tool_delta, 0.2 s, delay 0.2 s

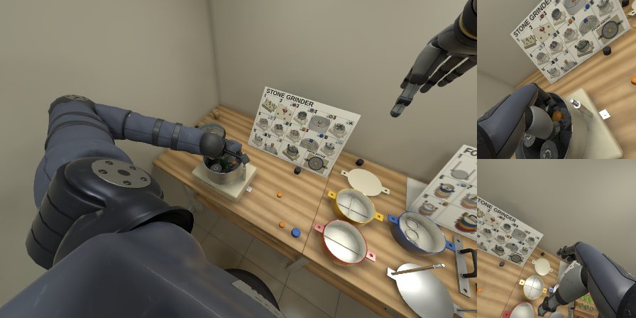R 319 194 308, 0 100 0, 64 0 77, 96, tips 15 -12 123, 21 106 124, 4 106 125, -13 107 122, -28 104 102. L -17 565 430, 0 100 0, -47 0 -88, 6, tips 16 -32 124, 16 -62 125, 7 -45 63, -10 -43 56, -22 -41 51. Base. Head 40 52. Camera 711, 0 78 62, 100 0 0

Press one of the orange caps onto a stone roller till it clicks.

R500500500t500500500 L500500504500500500494t502487496i502513496r500500500l500500500 B500500500 E500500
